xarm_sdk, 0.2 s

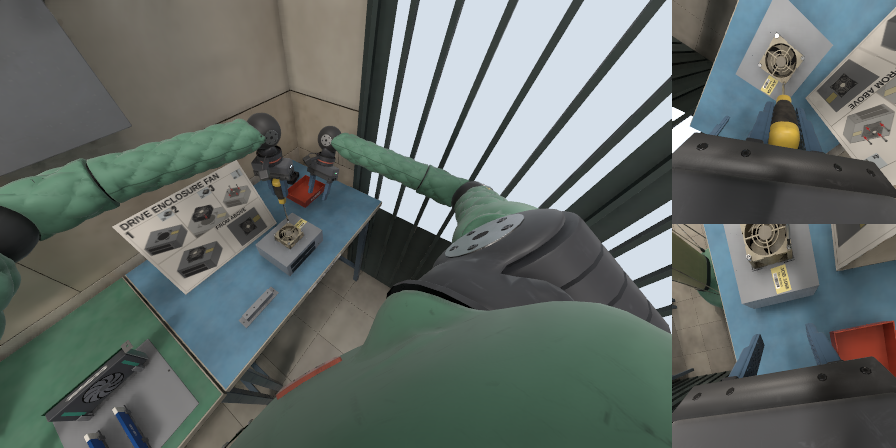R 683 -402 163, -12 41 -91, 96 28 0, 60. L 674 -250 264, -1 -1 -100, 77 63 -1, 29. Base. Head -38 50. Camera 126 -55 767, 50 -39 -77, -62 -79 0
right.set_servo_cartesian([683.4, -401.5, 163.1, 179.8, -25.1, 106.5])
right.set_gripper_position(462)
left.set_servo_cartesian([674.3, -250.0, 263.6, -179.3, -0.1, 129.4])
left.set_gripper_position(223)
base.move(0.0, 0.0, 0.0)
head.move(-38.1, 49.9)

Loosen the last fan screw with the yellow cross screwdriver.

right.set_servo_cartesian([683.8, -401.8, 163.0, 179.8, -25.1, 106.5])
left.set_servo_cartesian([673.4, -250.0, 263.4, -179.6, 0.0, 129.4])
left.set_gripper_position(0)
